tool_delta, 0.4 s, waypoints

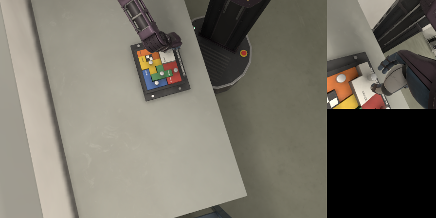R 24 1040 427, -3 99 -12, 72 11 68, 34, tips 13 16 104, 18 62 105, 3 62 105, -7 27 57, -16 28 52. Base. Camera 1130, 0 99 16, 100 0 0

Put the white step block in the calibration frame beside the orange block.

R493509414500500500499t500500500i500500501m500500500r500499500l501500500 B500500500
